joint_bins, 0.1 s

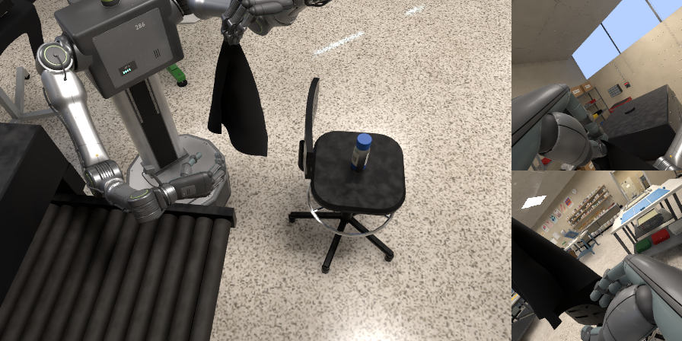R joints 52 18 73 96 -90 25, 683 -55 1161, -63 73 -27, 75 66 0, 40, tips 18 27 148, 25 84 149, 5 84 149, -15 85 145, -33 87 130. L joints 98 28 36 115 -108 -42, 666 90 1530, -26 -62 -74, 19 72 -67, 0, tips 16 -47 149, 25 -60 149, 5 -58 150, -15 -57 145, -33 -60 130. Torso joints 748. Camera 1396 -335 2145, -48 30 -82, 61 79 -7

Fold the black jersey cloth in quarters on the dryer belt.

128 128 128 128 128 128 88 128 128 128 128 128 128 128 128 128 128 128 128 128 128 128 128 128 128 128 128 128 0 128 128 128 128 128 128 128 128 128 128 128 128 128 128 128 128
